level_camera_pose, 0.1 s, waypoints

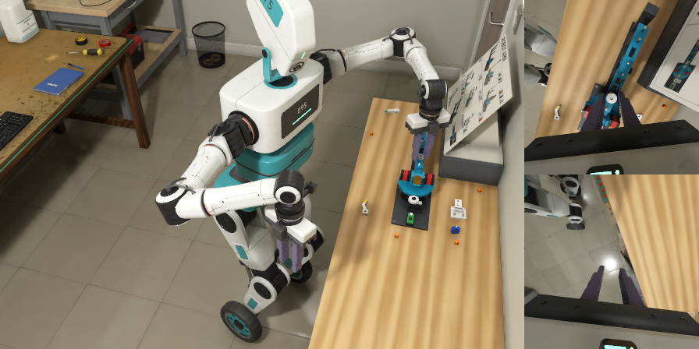R 31 1046 835, 0 100 0, 68 0 -74, 35. L 488 1138 1345, 0 100 0, 97 0 25, 31. Base. Camera 2110, -3 67 74, 100 4 0
R508762459500600500568500426035 L622784586500600500597500525031 B500500500

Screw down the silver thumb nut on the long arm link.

R508762459500600501568500426035 L622783586500600500594500533031 B499500500
